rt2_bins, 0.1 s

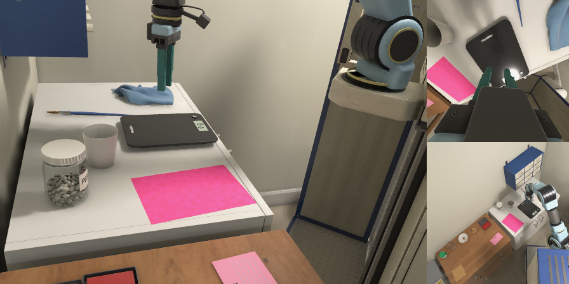R 382 -564 135, 0 1 -100, -98 -20 0, 29. Camera 1102 -112 428, -82 -35 -46, -44 89 10

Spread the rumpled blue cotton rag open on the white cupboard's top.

0 118 112 124 129 128 117 172
